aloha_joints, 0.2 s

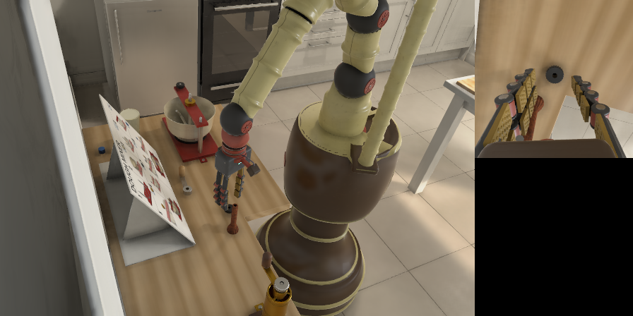R joints -46 10 34 99 0 37 87, 381 368 65, 0 0 -100, -66 -75 0, 50. Torso joints 148. Base. Camera 344 1164 912, 3 -75 -66, -99 -10 7
[-0.807, 0.171, 0.598, 1.731, 0.004, 0.639, 1.520, 0.38, 0.148, 0.000, 0.000, 0.000]

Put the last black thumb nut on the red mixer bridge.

[-0.809, 0.188, 0.613, 1.729, 0.004, 0.609, 1.522, 0.38, 0.148, 0.000, 0.000, 0.000]
